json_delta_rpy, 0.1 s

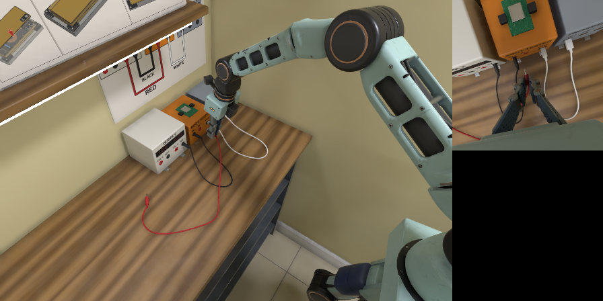R 654 -268 88, 24 -4 -97, -19 -98 0, 10. Camera 306 336 761, 30 -60 -74, -89 -46 2

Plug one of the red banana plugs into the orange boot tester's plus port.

{"arm": {"position": {"x": 7.4, "y": -5.7, "z": -7.1}, "rotation": {"roll": -0.1, "pitch": 0.1, "yaw": 0.5}, "grip": 0.00}}
